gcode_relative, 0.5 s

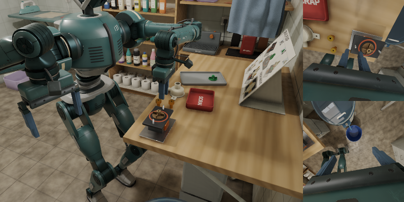R 382 -381 215, 0 0 -100, 0 -100 0, 110. L 421 16 129, -1 0 -100, 29 -96 0, 28. Base. Camera 857 -560 560, -55 64 -54, 76 65 0

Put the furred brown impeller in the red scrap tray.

T2 G91 G1 X16.2 Y-44.0 Z-2.9 A0.0 B-0.3 C0.1 S27.8
